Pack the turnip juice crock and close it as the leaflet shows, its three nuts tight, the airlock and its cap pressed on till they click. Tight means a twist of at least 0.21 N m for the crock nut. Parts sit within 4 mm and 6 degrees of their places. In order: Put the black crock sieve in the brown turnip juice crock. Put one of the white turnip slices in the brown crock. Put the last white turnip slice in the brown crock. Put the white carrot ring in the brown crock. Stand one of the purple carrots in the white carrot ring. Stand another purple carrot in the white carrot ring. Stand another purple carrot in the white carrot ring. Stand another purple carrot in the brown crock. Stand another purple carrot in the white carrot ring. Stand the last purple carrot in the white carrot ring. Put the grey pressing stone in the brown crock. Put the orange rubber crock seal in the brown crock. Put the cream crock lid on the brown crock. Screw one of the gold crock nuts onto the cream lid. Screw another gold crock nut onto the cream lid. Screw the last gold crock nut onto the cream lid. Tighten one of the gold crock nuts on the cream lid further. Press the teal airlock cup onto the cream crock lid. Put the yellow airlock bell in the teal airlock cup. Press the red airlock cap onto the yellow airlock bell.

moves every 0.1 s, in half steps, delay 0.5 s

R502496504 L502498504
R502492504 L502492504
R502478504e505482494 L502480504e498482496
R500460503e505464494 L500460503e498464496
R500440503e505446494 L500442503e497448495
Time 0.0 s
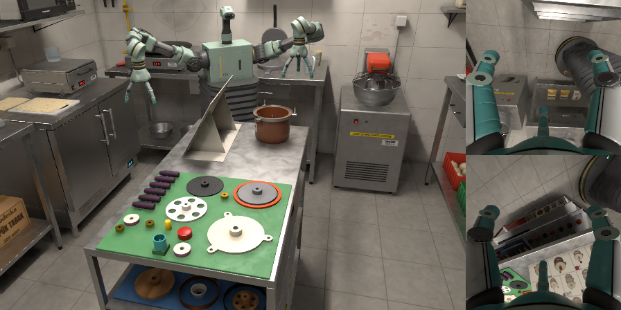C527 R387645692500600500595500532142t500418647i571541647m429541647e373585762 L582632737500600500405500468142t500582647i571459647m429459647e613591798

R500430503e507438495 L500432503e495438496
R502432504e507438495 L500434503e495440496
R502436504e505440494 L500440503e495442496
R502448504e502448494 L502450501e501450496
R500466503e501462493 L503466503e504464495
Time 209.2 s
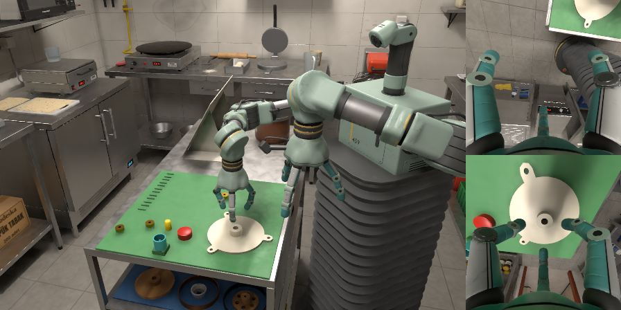C527 R497666484500600501582500442066t500459646i536521647m465520646e509616553 L538615429500600500461500592142t500582647i571459647m429459647e601574403

hold
hold
R501498506
R501498508
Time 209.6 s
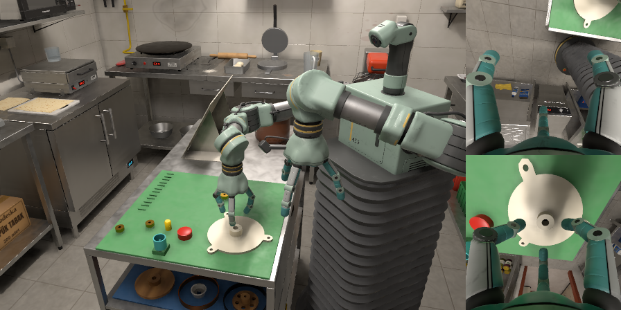C527 R497668484500600501582500442066t500459646i536521647m465520646e509618552 L538615429500600500461500592142t500582647i571459647m429459647e601574403

hold
hold
hold
R504518501
R507538498
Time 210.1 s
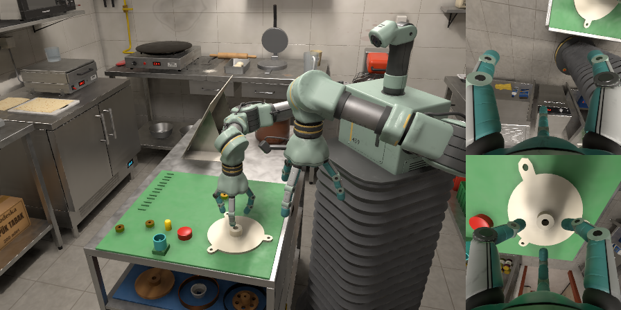C527 R497668483500600501582500442066t500459646i536521647m465520646e509618552 L538615429500600500461500592142t500582647i571459647m429459647e601574403

R508560499
R506564499
R503558503497502500500
R503542503
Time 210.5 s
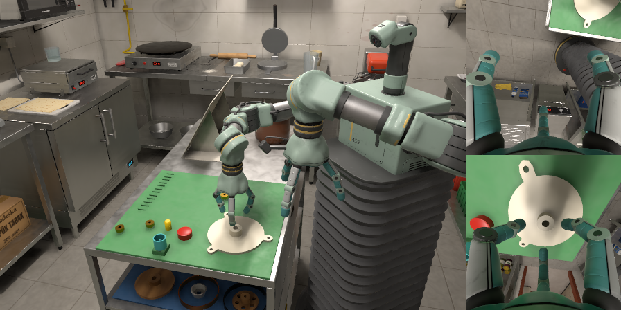C527 R496668484500600501582500442066t500459646i536521647m465520646e509618553 L538615429500600500461500592142t500582647i571459647m429459647e601574403

R502524504
R502510504500500500500
hold
Rt500504500i496498500m503498500
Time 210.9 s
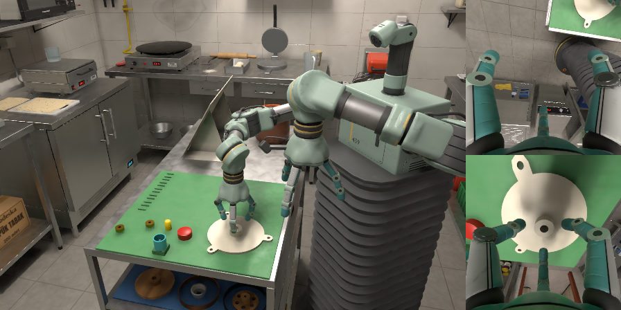C527 R497676484500600501582500442066t500459646i536521647m465520646e510624553 L538615429500600500461500592142t500582647i571459647m429459647e601574403

Rt500512500i489494500m510494500
R502498501i489494500
Rt500512500i489493500m510494500
Rt500511500i490494500m510494500
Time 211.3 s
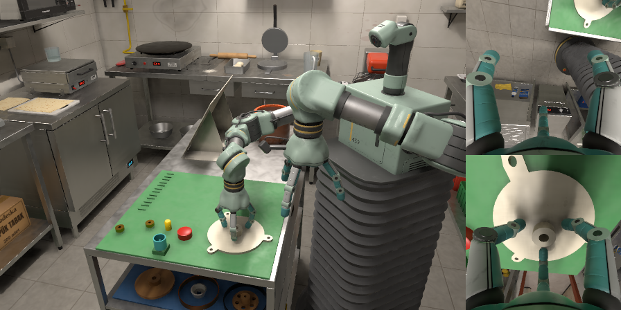C527 R497682484500600500581500442066t500459646i536521647m465520646e510628553 L538615429500600500461500592142t500582647i571459647m429459647e601574403

Rt500503499i495497498m504498499
Rt500508496i487492493m512493494
Rt500516492i477487487m522488488
Rt500520490i474485484m525486485
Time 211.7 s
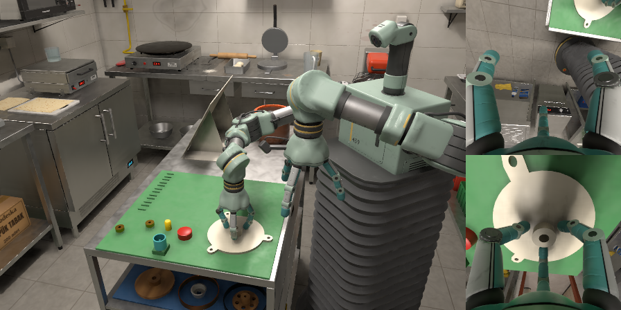C527 R497682484500600500581500442048t500469646i528516647m472516646e510628553 L538615429500600500461500592142t500582647i571459647m429459647e601574403

hold
hold
hold
hold
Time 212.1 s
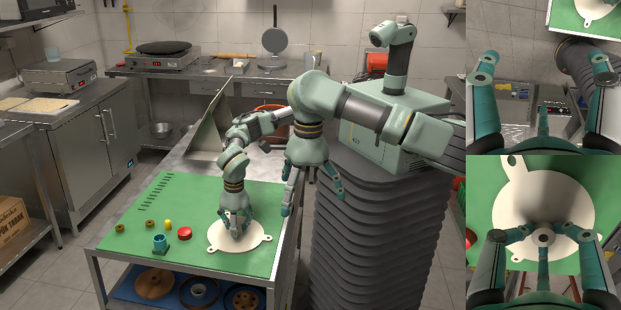C527 R497683483500600500581500442034t500475646i522513646m478513646e510628553 L538615429500600500461500592142t500582647i571459647m429459647e601574403

R503494503
hold
R502492504
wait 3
R503470503
R503442505
R506404518
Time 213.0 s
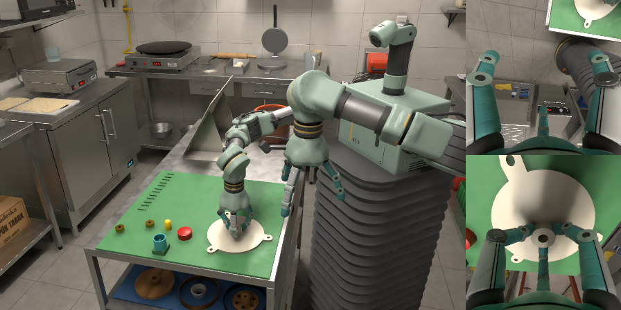C527 R498683483500600500581500442032t500476645i521512646m479512645e510628553 L538615429500600500461500592142t500582647i571459647m429459647e601574403

R512380536t500520490i475484484m525484485
R518374556t500522489i473483482m527483483
R526382576
R529400597
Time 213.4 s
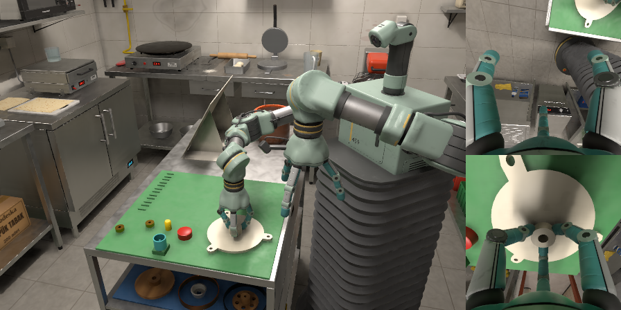C527 R497681484500600500581500442032t500476645i521512646m479512645e510627553 L538615429500600500461500592142t500582647i571459647m429459647e601574403

R533414615500498500500i473483483
R535428627
R536440636
R539456638
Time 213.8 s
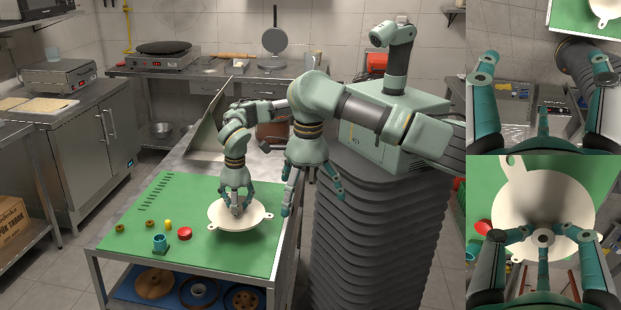C527 R499663489500600500581500442032t500476645i521512645m479512645e508616557 L538615429500600500461500592142t500582647i571459647m429459647e601574403

R541468640
R541478640e522502627
R538482640e531504626
R538486640
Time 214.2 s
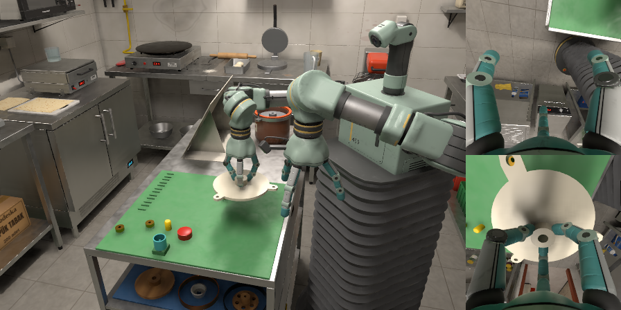C527 R504649507499600499582500442032t500476645i520512645m479512645e506608574 L538615429500600500461500592142t500582647i571459647m429459647e601574403

R537488641
R538488640501498498500
R538490640
R541492640
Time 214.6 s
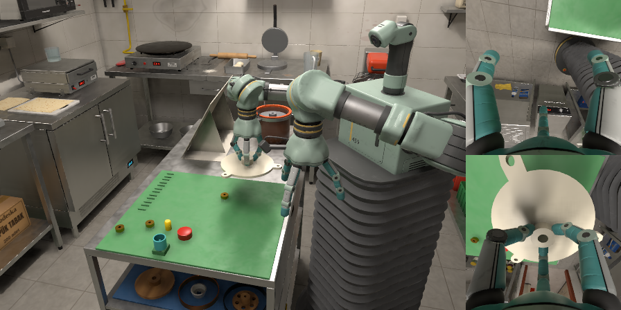C527 R509644530499600499582500443032t500476645i520512645m479512645e507605595 L538615429500600500461500592142t500582647i571459647m429459647e601574403

R541494640i474482483m526482483
R541498640
R541500640
R542498638
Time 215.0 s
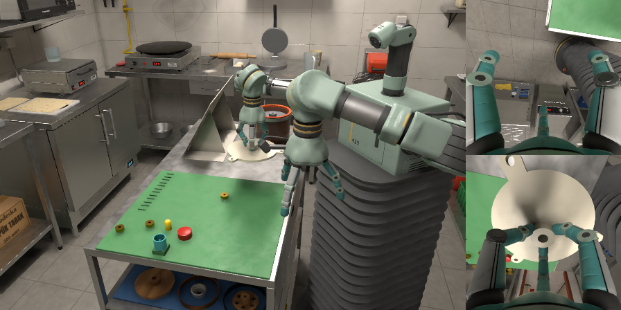C527 R515643553499600499582500443032t500476645i520512645m479512645e515606617 L537615429500600500461500592142t500582647i571459647m429459647e601575403

R542494638
R541492640
R539494641e646510574
R539494641502498501500
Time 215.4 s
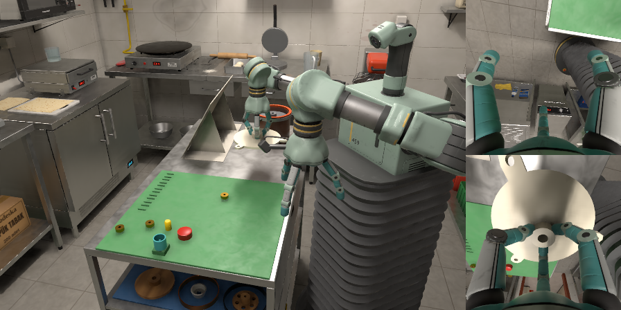C527 R520642576500600499582500443031t500476645i520512645m479512645e530606639 L537615430500600500461500592142t500582647i571459647m429459647e601575403

R541496640
R542496638
R545498638
R543496636
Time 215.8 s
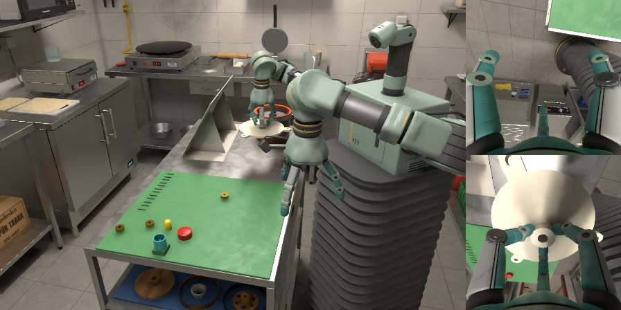C527 R526642600500600499582500443031t500476645i520512645m479512645e552608657 L537615430500600500461500592142t500582647i571459647m429459647e601575403

R542496638i475482484m525481483
R541496640e605480498
R539494641501498498500
R538496637
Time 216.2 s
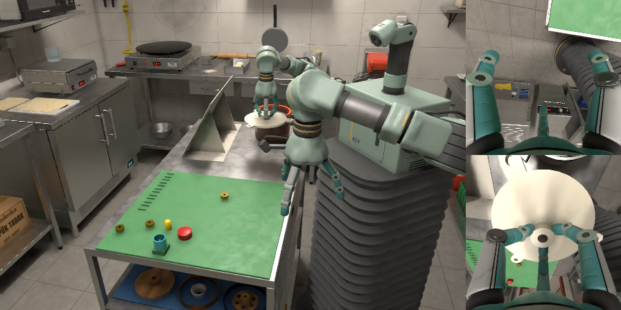C527 R532642623500600499583500444031t500476645i520512645m479512645e578609667 L538615430500600500461500592142t500582647i571459647m429459647e601574403

R536494626
R531496598
R524496569
R516496537
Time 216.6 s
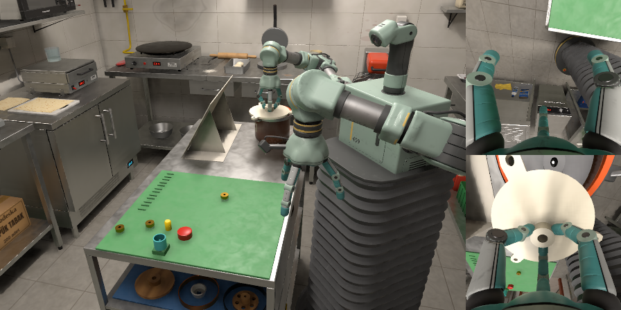C527 R538643646500600499583500444031t500476645i520511645m479512645e599606669 L538615430500600500461500592142t500582647i571459647m429459647e600574403

R509496518502500501500
hold
hold
hold
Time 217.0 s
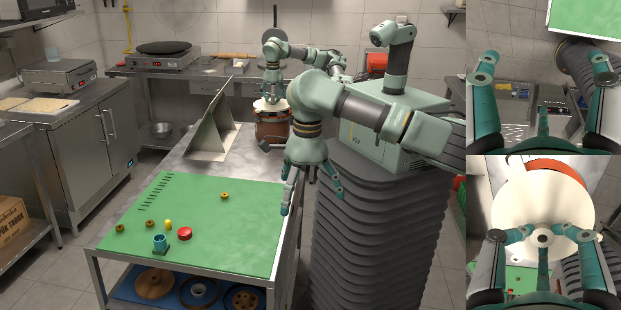C527 R543643666501600499583499445031t500476645i520511645m479512645e611602668 L537615430500600500461500592142t500582647i571459647m429459647e600574403

hold
Rt500524488i476482485m524481483
R504496495
R504496493
hold
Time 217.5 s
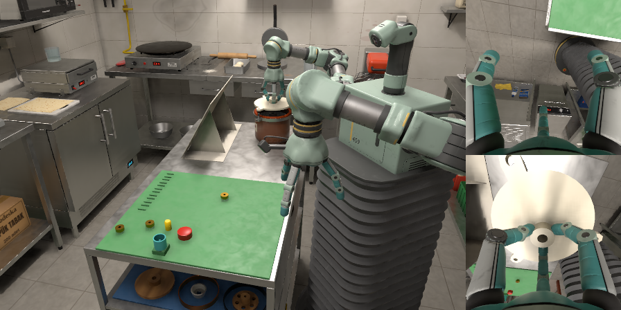C527 R544643670500600500583500445031t500476645i520511645m479512645e613601667 L537615430500600500461500592142t500582647i571459647m429459647e600575403

hold
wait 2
R501498498
R503504497502500501500
R503508497e496516502
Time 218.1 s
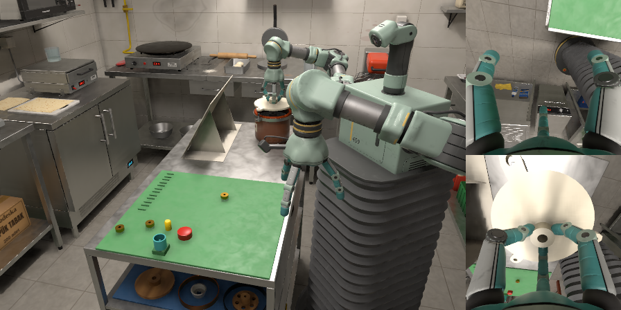C527 R544643669500600500583500445031t500476645i520511646m479511645e613601667 L537615430500600500461500592142t500582647i571459647m429459647e600575403

R503510497
R503512497t500523488i477481484
R501512498
R501512498
R501512498
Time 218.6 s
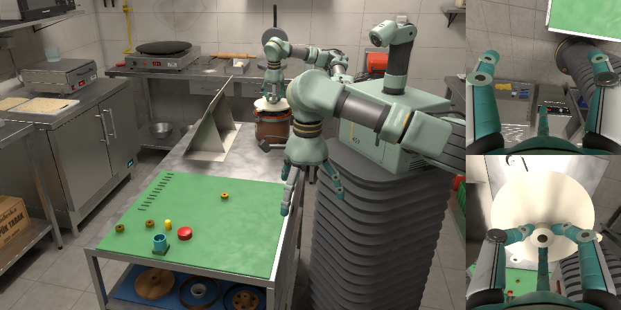C527 R544644669500600500583500445031t500476645i520511646m479511645e613602667 L537615430500600500461500592142t500582647i571459647m429459647e600575403

R503510500
R503510500
R504510498
R504510498502500501500
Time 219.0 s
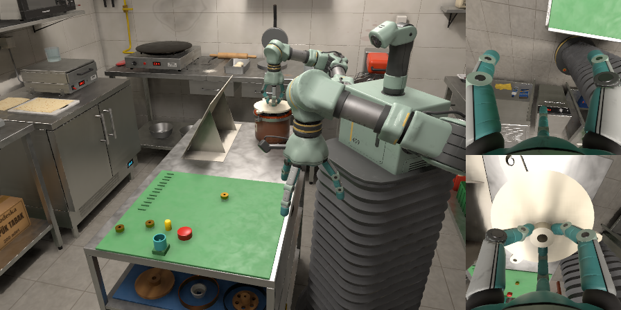C527 R544646669500600500583500445031t500475645i520511646m479511645e613604667 L537615430500600500461500592142t500582647i571459647m429459647e600575404

R504510498i477482485m523481484
R504510498
R503510497
hold
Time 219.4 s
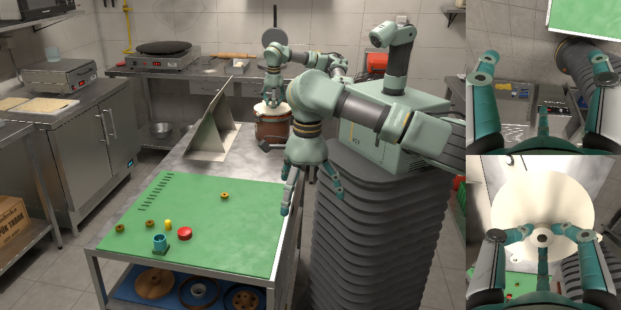C527 R544649669500600500583500445031t500475645i520511646m479511645e613606668 L537615430500600500461500592142t500582647i571459647m429459647e600575404

R503494500
R503494500
hold
hold
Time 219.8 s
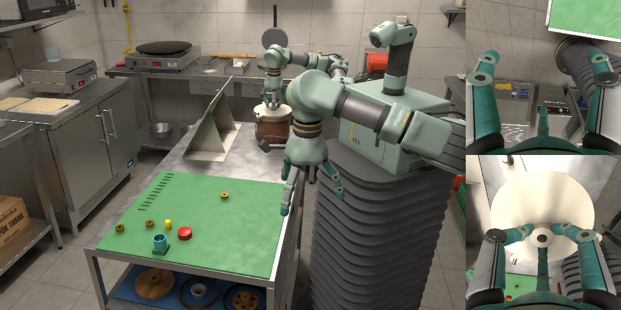C527 R544651669499600501583501445031t500475645i520511645m479511645e613607668 L537615430500600500461500592142t500582647i571459647m429459647e600575404

Rt500524488i480484487
hold
Rt500512495i489491494m512491494
R501496498t500501500i499500500m501500500
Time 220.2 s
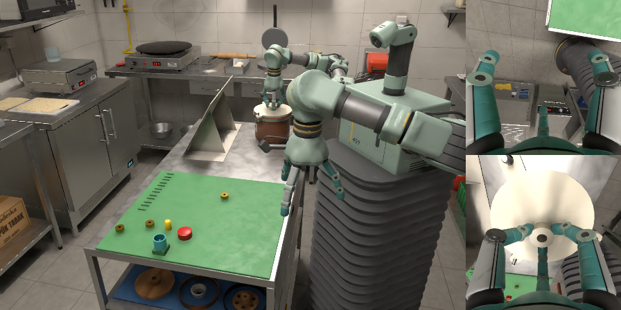C527 R544651669499600501583501445028t500476645i519509645m480509644e613607668 L537615430500600500461500592142t500582647i571459647m429459647e600575404

Rt500499500i501500500m499500500
Rt500499499i501500499m499500499
Rt500498499i502501499m498500499
Rt500494500i508505500m494504500
Rt500491500i510506500m492506501
Rt500495501i507505501
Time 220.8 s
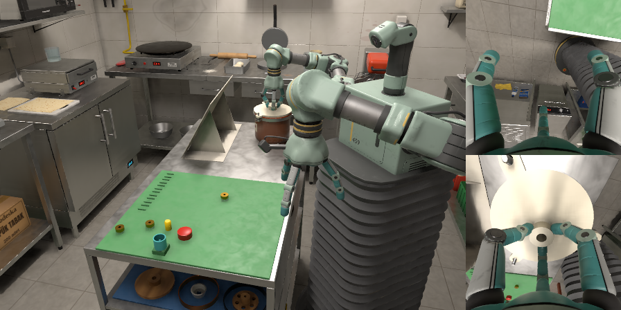C527 R544651669499600501583501445034t500473646i521511646m478511645e613607668 L537615430500600500461500592142t500582647i571459647m429459647e600575404

hold
Rm499502501
hold
hold
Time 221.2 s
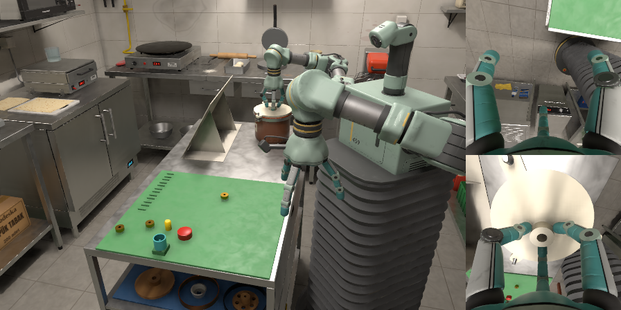C527 R544651669499600501583501445044t500468646i526514646m474513645e613607668 L537615430500600500461500592142t500582647i571459647m429459647e600575404

R503484497500498500500t500502500i498499500m502499500
R501462493500496500500t500509498i488494497m511493497
R492448472500480500500t500502500i497499500m503498500
R474452440500456500500t500509497i488493496m512493496
R460466407500434500500t500498501i504502501m496502501e442484507
R453482387500422500500
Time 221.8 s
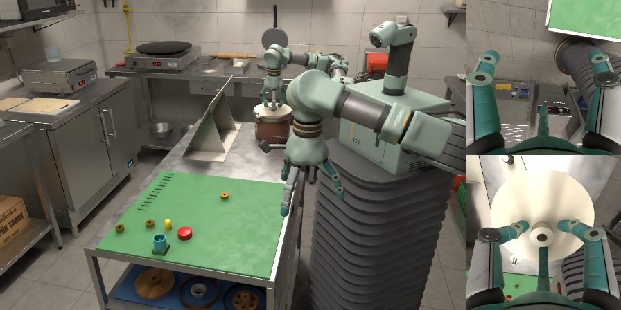C527 R544651668499600501583501445055t500465646i531517646m470518646e613607668 L537615430500600500461500592142t500582647i571459647m429459647e600575404

R451492377500418500500t500495502
R451496374500416500500m497502501
R449496373500416500500
R449496373498416499500i500500501e380506495
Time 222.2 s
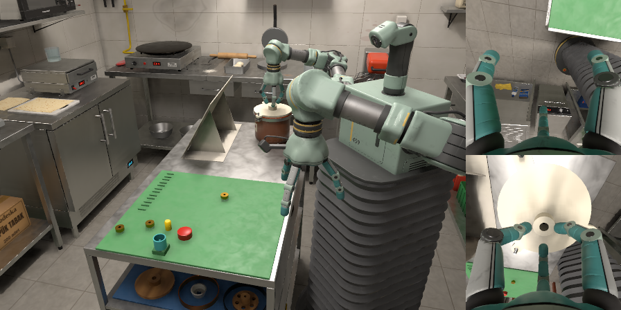C527 R542645665499600501588501453040t500471645i524514645m477514645e611602668 L538615430500600500461500592142t500582647i571459647m429459647e600575404

R449498373498416499500e370516489
R451498374498416499500
R451496374500416500500
R449494376500416500500
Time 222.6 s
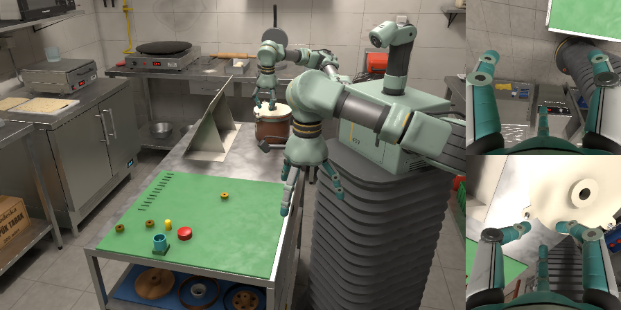C527 R534643646499600501600501496048t500468647i527516646m473516646e599601669 L537615430500600500461500592142t500582647i571459647m429459647e600575404

R449494376499416502500
R451494377497416500500
R451496374498416499500e353542418 Le496500502
R449498373500416500500e362520410 Le496500502
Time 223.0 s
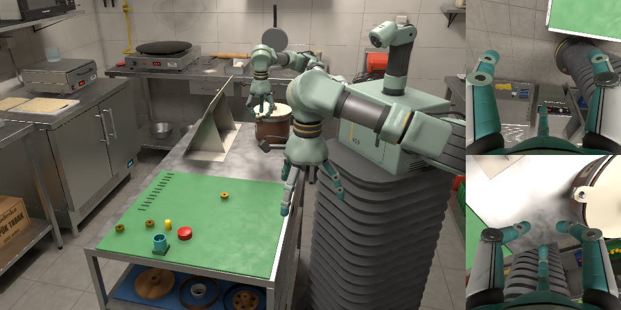C527 R526643625500600501590500543048t500468647i528516647m472516646e579603667 L537615430500600500461500592142t500582647i571459647m429459647e600575404

R448500372500416500500e376496406 Le496500502
R448502374500416503500e394486405
R449506376500416500500e402486402
R448512377499416502500
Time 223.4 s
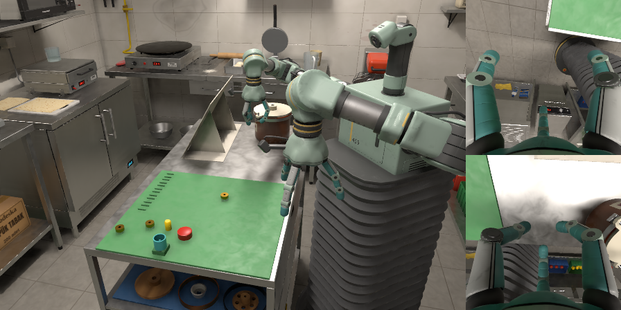C527 R517642605499600501560500580048t500468647i528516647m472516646e554609658 L537615430500600500461500592142t500582647i571459647m429459647e600575404

R448518377500416500500
R447524379499416502500
R448528380499416502500
R450534384499416502500
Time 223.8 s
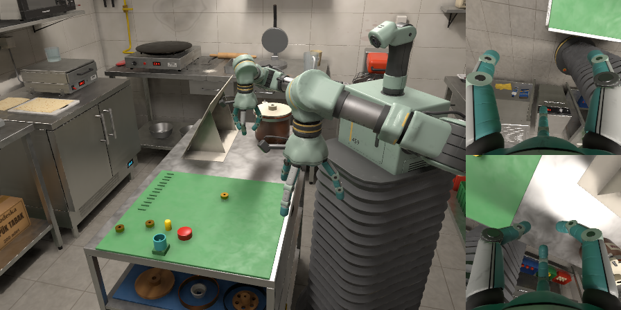C527 R508643584500600500516500599048t500468647i528516647m472516646e533610643 L537615430500600500461500592142t500582647i571459647m429459647e601574404

R455546388499416502500
R457560395499416502500
R464576411499418502500
R474590434499424502500e478546435
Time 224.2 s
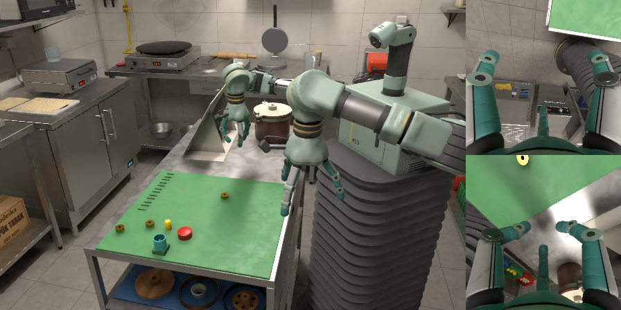C527 R500646563500600501468500595048t500468647i528516647m472516646e520609627 L537615429500600500461500592142t500582647i571459647m429459647e601575403

R483588460499436502500
R494574482499450502500
R498548496499468502500
hold
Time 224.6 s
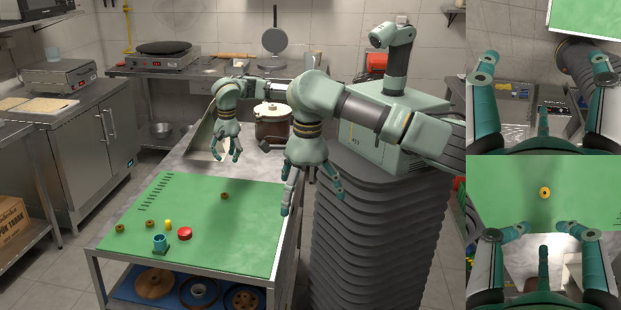C527 R492653544500600500428500569048t500468647i527516647m472516646e511610610 L537615429500600500461500592142t500582647i571459647m429459647e601575403

R503506503500494500500
hold
R503498500
hold
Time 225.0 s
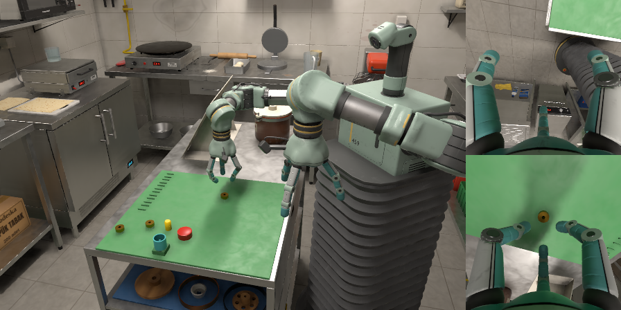C527 R488667535500600500407500537048t500468647i527516647m472516646e509616602 L537615429500600500461500592142t500582647i571459647m429459647e601575404

R503502500
R503518500
R503538497
R503556497
